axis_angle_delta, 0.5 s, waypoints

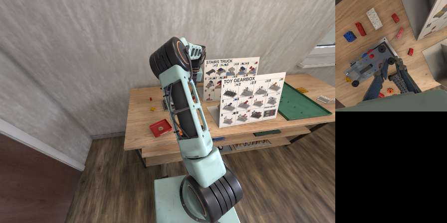R 593 -115 100, 0 0 -100, -22 -98 0, 23. Base. Head -8 48. Camera -2 124 604, 66 -9 -74, -14 -99 0

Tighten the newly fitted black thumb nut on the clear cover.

position: 0.0 0.1 0.1; rotation: 0.04 0.02 1.00 0.3; gripper: 3.8
base: 0.0 0.0 0.0
head: 0.2 -0.1
